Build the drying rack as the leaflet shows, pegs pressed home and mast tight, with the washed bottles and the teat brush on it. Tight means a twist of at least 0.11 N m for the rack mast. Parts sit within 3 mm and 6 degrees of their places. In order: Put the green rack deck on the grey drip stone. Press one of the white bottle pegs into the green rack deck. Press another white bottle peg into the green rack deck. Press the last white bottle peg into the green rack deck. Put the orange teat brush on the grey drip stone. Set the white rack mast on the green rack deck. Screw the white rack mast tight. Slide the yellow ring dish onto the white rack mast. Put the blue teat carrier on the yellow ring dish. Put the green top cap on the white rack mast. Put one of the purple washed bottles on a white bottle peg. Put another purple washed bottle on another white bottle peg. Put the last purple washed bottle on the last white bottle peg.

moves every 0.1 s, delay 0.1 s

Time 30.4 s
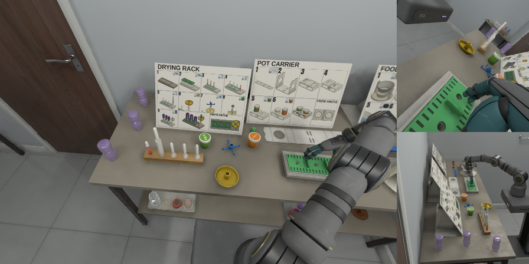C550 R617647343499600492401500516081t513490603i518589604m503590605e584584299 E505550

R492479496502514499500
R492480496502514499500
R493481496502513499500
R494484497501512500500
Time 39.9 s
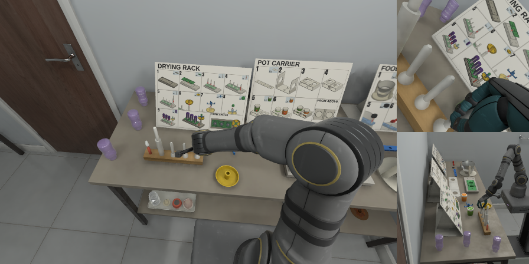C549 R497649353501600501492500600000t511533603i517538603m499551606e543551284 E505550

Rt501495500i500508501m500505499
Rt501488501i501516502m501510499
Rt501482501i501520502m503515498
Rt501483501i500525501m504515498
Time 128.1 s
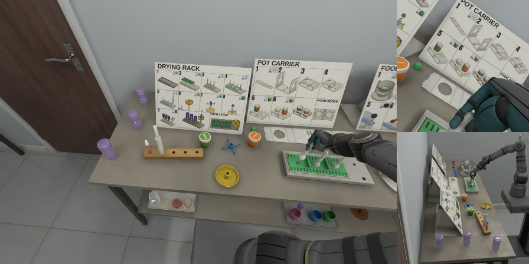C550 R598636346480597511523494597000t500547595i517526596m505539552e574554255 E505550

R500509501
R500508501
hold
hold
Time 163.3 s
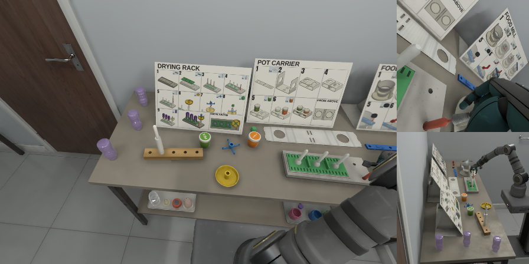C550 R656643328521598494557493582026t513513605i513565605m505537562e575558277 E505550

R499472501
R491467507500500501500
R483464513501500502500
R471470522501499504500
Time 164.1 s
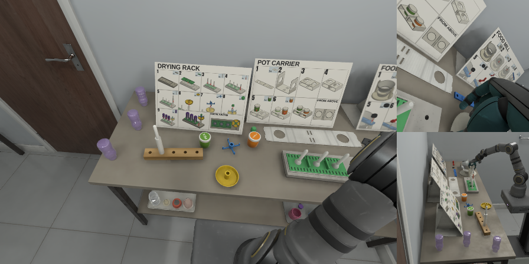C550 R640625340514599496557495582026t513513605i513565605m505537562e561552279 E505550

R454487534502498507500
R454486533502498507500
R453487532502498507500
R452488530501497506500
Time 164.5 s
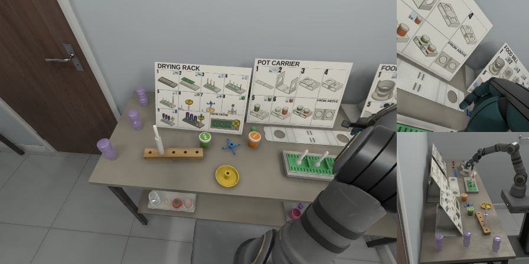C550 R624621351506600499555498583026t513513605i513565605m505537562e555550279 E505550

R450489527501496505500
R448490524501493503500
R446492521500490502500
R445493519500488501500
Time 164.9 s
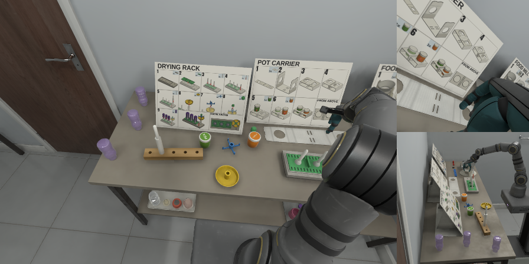C550 R609617359502600500551499586026t513513605i513565605m505537562e550548277 E505550

R444493517500488501500
R444494515500488500500
R444494514500488500500
R444495515500488500500
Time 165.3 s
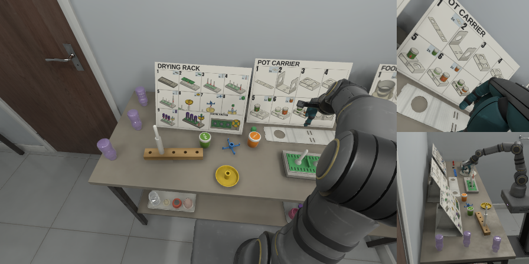C550 R588615365502600501536499593026t513513605i513565605m505537562e546547274 E505550

R444495515500488501500
R443494515500488501500
R443494515500487501500
R443495514500487500500
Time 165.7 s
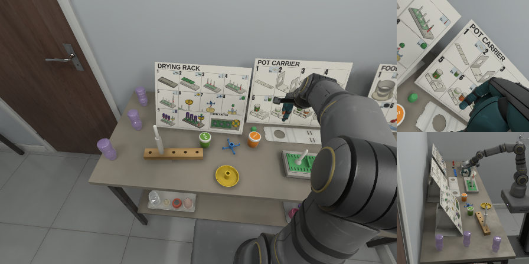C550 R571614370501600501525499597026t513513605i513565605m505537562e544547273 E505550

R443496512500488500500
R443496509500488500500
R443496505500487500500
R442496502500486500500
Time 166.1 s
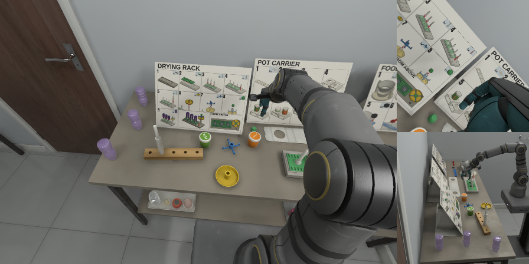C550 R549612374501600501508499600026t513513605i513565605m505537562e541547273 E505550

R442497499500486500500
R442498497500486501500
R443499495500486501500
R443500494500486501500
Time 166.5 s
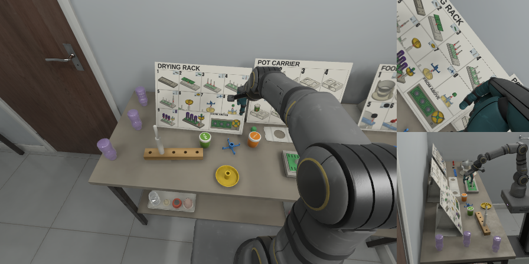C550 R529612373501600501492499600026t513513605i513565605m505537562e539547272 E505550

R442499494500486500500
R442499494499486500500
R442498493499486500500
R443499493500486501500
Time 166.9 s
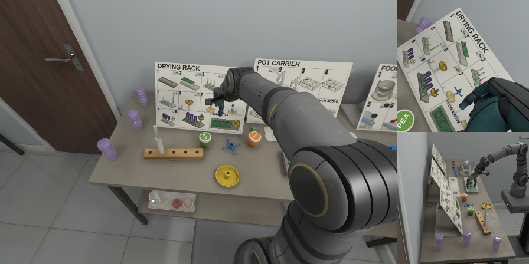C550 R509611371501600501475500597026t513513605i513565605m505537562e537547273 E505550

R443500492500485501500
R444500491500486501500
R446501489500487500500
R446502487500489500500
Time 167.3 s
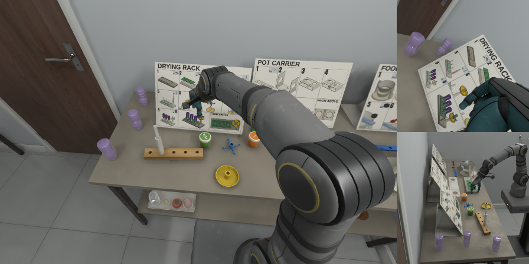C550 R490611368501600501459500591026t513513605i513565605m505537562e534548276 E505550

R446504485500490500500
R447504483500491501500
R450505482500492501500
R457504483500493501500
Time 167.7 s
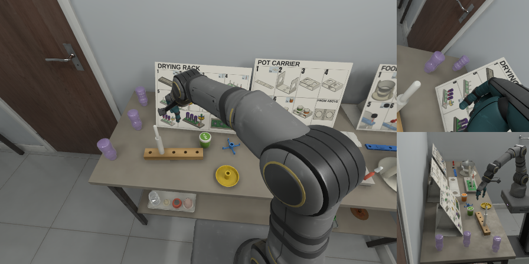C550 R471613363501600501449500586026t513513605i513565605m505537562e530549279 E505550

R464504485500494500500
R473502489500495500500
R481502492500496500500
R490500496
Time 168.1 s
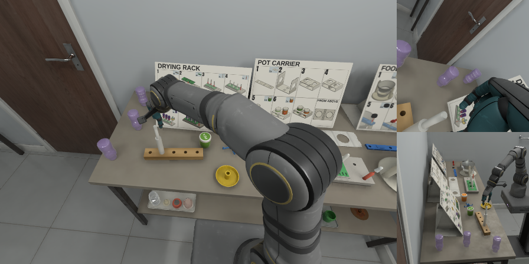C550 R461614359501600501444500583026t513513605i513565605m505537562e527551281 E505550

hold
hold
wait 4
R502500500
hold
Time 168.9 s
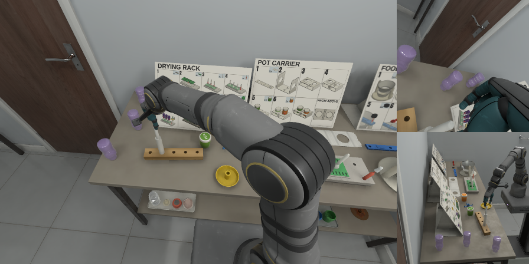C550 R459614358501600501443500582026t513513605i513565605m505537562e526551281 E505550

hold
hold
R502504501t500503500i500497500
R503510501t500505500i500496500
R504515501t501514498i502487498m500500498
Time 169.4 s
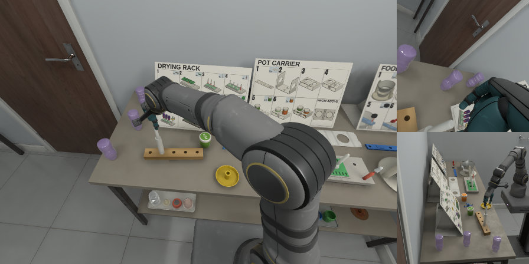C550 R460615358501600501443500582024t513514605i513564605m505537562e527551281 E505550

R503517500t500503500i500497500m499500500
R503516500t500498500i500502500m500500501
R502514500
R502511500
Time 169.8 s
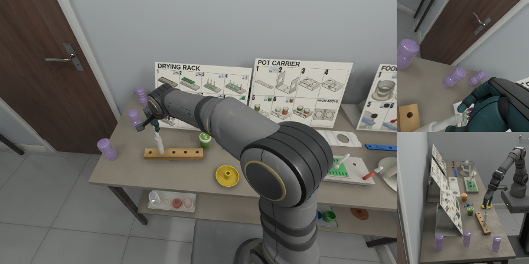C550 R460621358501600501443500582017t513519604i513560605m505536562e526551282 E505550

R501507500
hold
R501501501
hold
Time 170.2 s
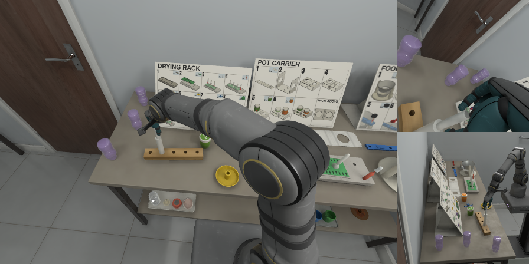C550 R460623358501600501443500582020t513517604i513562605m505536563e526552282 E505550

hold
hold
R500500500
R500501500
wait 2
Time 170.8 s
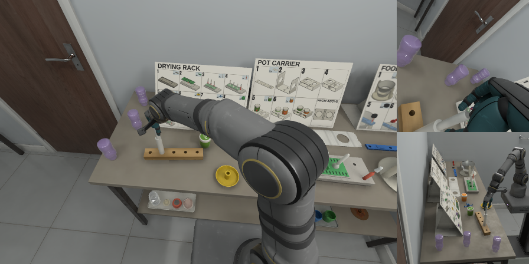C550 R460624358501600501443500582020t513517604i513562605m505536563e526552282 E505550

hold
Rt500503500i500498500
Rt500505500i500496500
hold
Rt500504500i500496500
Rt500504500i500496500
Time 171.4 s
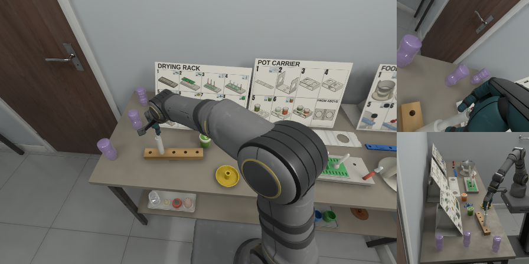C550 R460624358501600501443500582014t513521604i513558605m505536563e526552282 E505550

Ri500496500
Rt500504500i500496500
Ri500496500
Rt500504500i500496500
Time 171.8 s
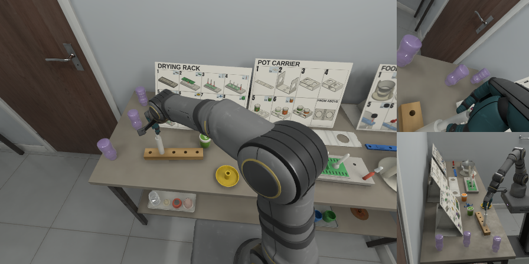C550 R460624358501600501443500582007t513525604i513554605m505536563e526552282 E505550

Rt499504500i500496500
Rt499504500i500496500
Rt499504500i500495500
Rt500502499i500497499
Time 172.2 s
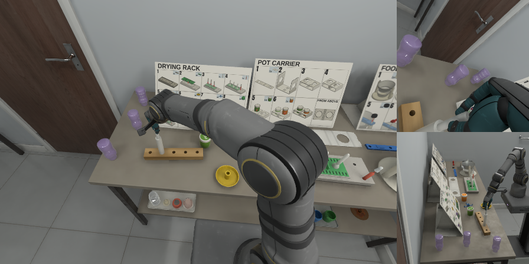C550 R460624358501600501443500582002t512529605i513550606m505536563e526552282 E505550

Rt501506498i501494498m500500498
Rt502509496i502491496m500500497
hold
Rt501510497i501491497m500500497
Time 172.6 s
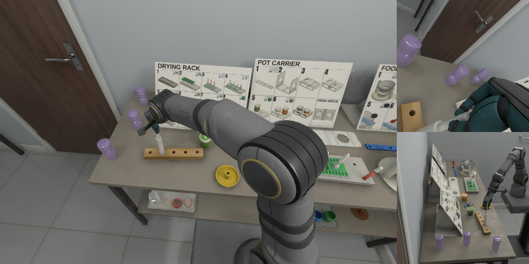C550 R460624358501600501443500582000t513529604i514548605m505537560e526552282 E505550

Rt501508498i501493498m500500497
Rt500506499i500495499
Rm500500497
hold
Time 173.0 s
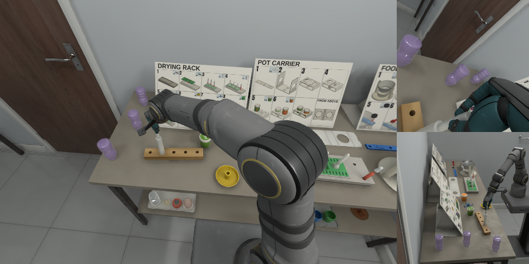C550 R460624358501600501443500582001t513529604i513549605m506537557e526552282 E505550

Ri501494498m500500498
hold
R501499500
R501498500
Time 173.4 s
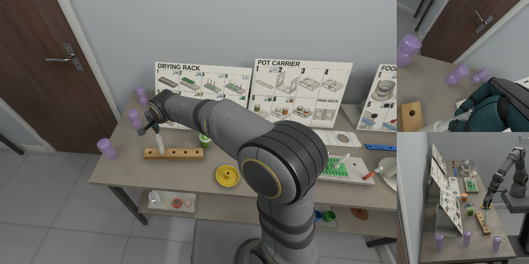C550 R460624358501600501443500582001t513529604i513549605m506537555e526552282 E505550

R501497500
R501495500
R501493500
R501492500
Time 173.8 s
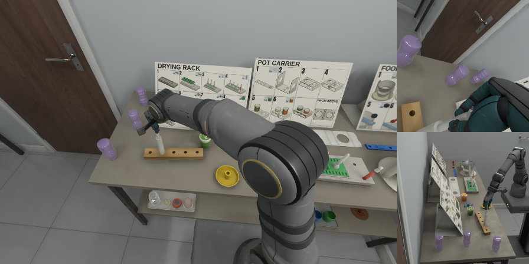C550 R460623358501600501443500582001t513529604i513549605m506537555e526552282 E505550

R501491500
R501490500
R501490500
R501491500
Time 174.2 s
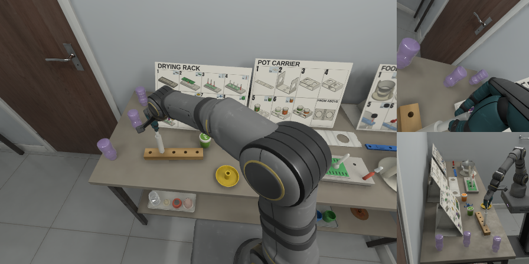C550 R460620358501600501443500582001t513529604i513549605m506537555e526551281 E505550

R501491501
R501491501
R501491501
R501492500
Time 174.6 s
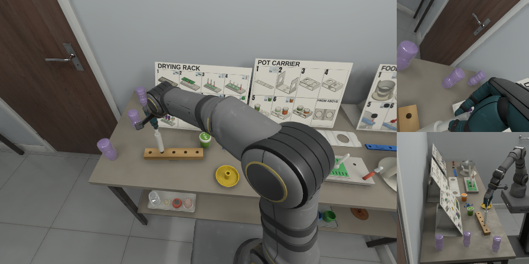C550 R460617358501600501443500582001t513529604i513549605m506537555e527551281 E505550

R501493500
R501495500t502506498i501495498
R501496500
hold
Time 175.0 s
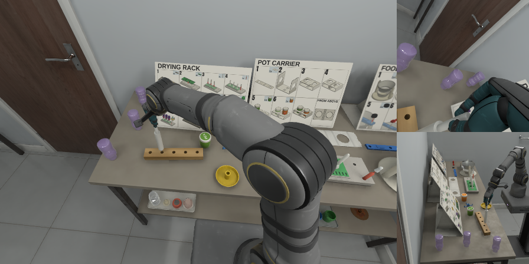C550 R460615358501600501443500582001t513530604i514549605m506537555e527551281 E505550

hold
hold
R501498501
R501497500
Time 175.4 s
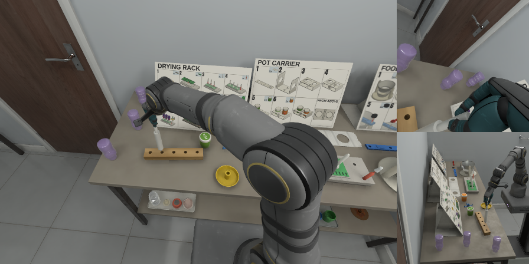C550 R460615358501600501443500582001t514530604i514549605m506537555e527551281 E505550

R501495500
R501494500
R501491500
R501490501
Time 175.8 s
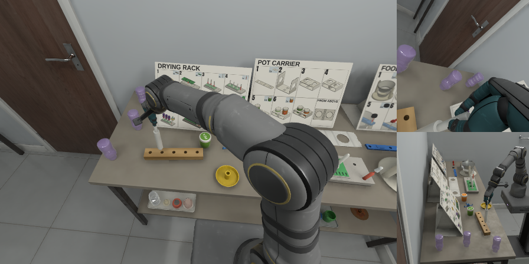C550 R460612358501600501443500582001t514530604i514549605m506537555e527550280 E505550

R501488500
R501488500
R501489500t500505499
R502491500
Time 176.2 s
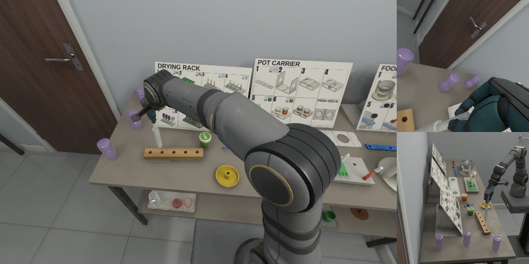C550 R460609358501600501443500582001t513529604i514549605m506537555e527550280 E505550

R502494501
R501495501
hold
hold
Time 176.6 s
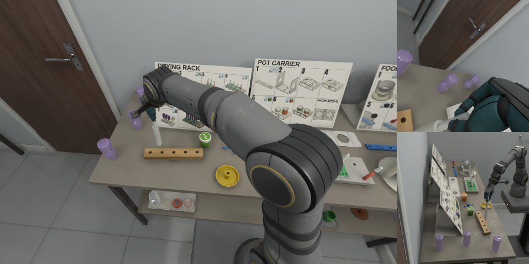C550 R460607358501600501443500582001t513529604i514549605m506537555e527550280 E505550

hold
hold
hold
hold
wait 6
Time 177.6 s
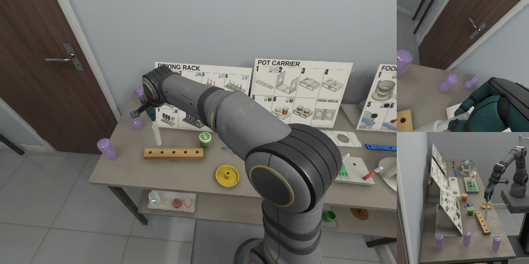C550 R460607358501600501443500582001t513529604i514549605m506537555e527550280 E505550

hold
R504499501
R506498502500501500500
R510498503
R513497504500502500500
R517496506500503501500
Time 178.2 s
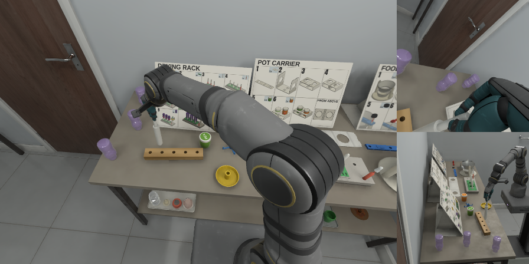C550 R462607359501600501444500583001t513529604i514549605m506537555e528550279 E505550

R521495508500504501500
R525495510500505500500
R529495512500506500500
R533494513500506500500
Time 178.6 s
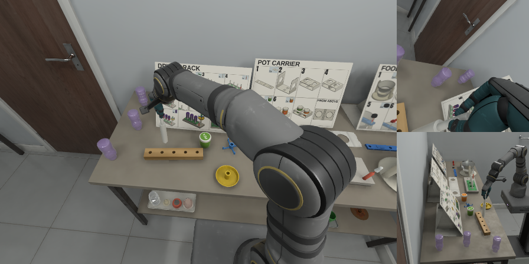C550 R470605362501600501449500586001t513529604i514549605m506537555e530549278 E505550

R538494514500507500500
R542494513500507500500
R544494513500508500500
R546494512500508500500
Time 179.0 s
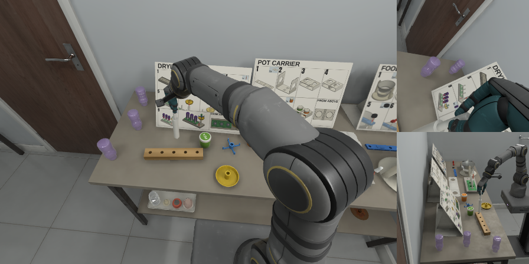C550 R481604366500600501455499589001t513529604i514549605m506537555e533548275 E505550

R548495510500509500500
R548497508500511500500
R549498506500512500500
R549499505500512500500
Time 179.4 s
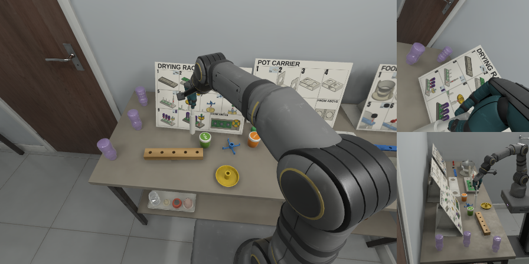C550 R497602369500600501466499594001t513529604i514549605m506537555e536547272 E505550

R549499505500512500500
R549499504500511500500
R549499504499511499500
R548499503499511499500
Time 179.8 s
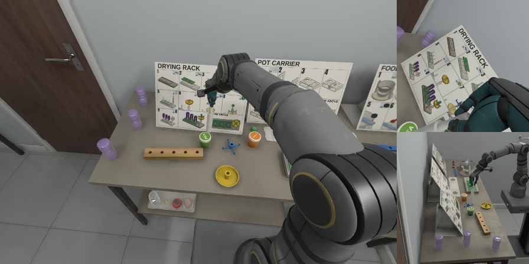C550 R514602370500600501479499598001t513529604i514549605m506537555e538546269 E505550

R549499503500511499500
R548499503500511500500
R549499503500511500500
R548500503500511500500
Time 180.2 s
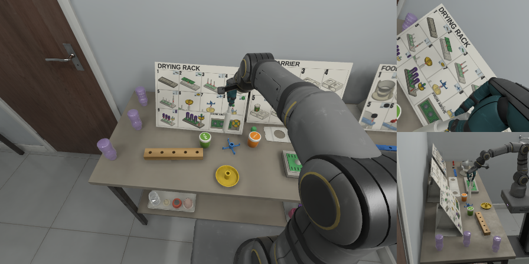C550 R530602371501600501492499600001t513529604i514549605m506537555e540546268 E505550

R549500502500511500500t501506498i500496499
R549500501500511500500
R550500500500511500500
R549500500500511500500
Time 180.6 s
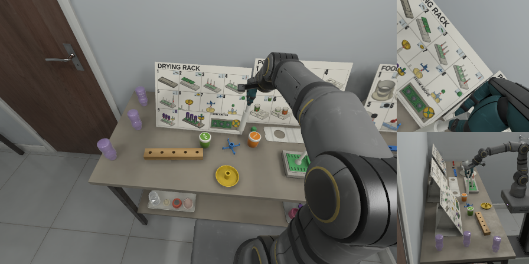C550 R547602372500600500505500600000t513530604i513550605m506537555e541546269 E505550

R548501499500511500500
R548501498500511500500
R548501497500511499500
R548501496500511499500
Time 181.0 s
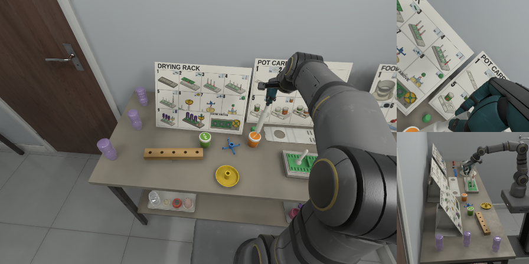C550 R565602371500600500520500598000t513531604i513550605m506537555e543546270 E505550

R548501495500510499500t500504499i501494498
R548502494500510500500
R548502493500510500500
R547502493500511500500
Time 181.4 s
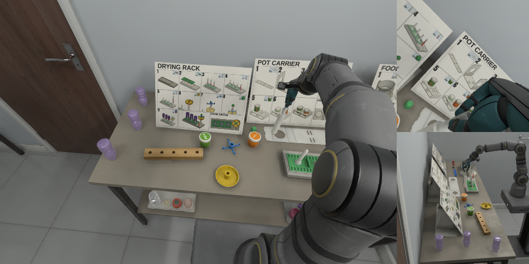C550 R579603369501600500530500595000t513530604i513549605m506537555e545547272 E505550

R547502493500511500500
R548501493500511500500
R548501493500510500500
R548501493500511499500
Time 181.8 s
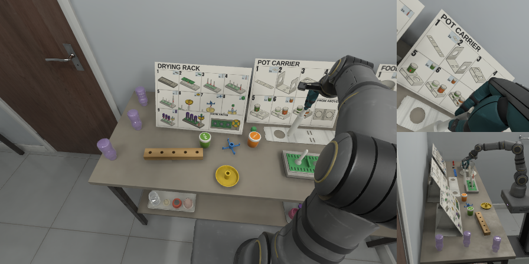C550 R595603367500600500542500591000t513530604i513549605m506537555e548548276 E505550

R548503493500511499500
R548503492500512500500
R547504492500511500500
R547504491500510500500
